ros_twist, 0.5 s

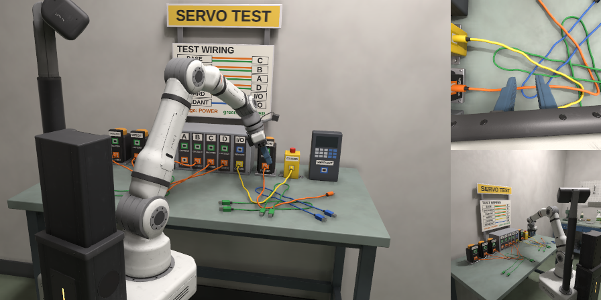R 632 -124 129, 19 -38 -91, -90 -44 0, 28. Base. Camera -670 -654 557, 84 47 -27, 49 -87 2

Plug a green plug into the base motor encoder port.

twist: {linear: {x: -0.088, y: -0.054, z: 0.016}, angular: {x: -0.02, y: 0.01, z: -1.44}}
gripper: {position: 0.028}
cmd_vel: {linear: {x: 0.000, y: 0.000}, angular: {z: 0.000}}
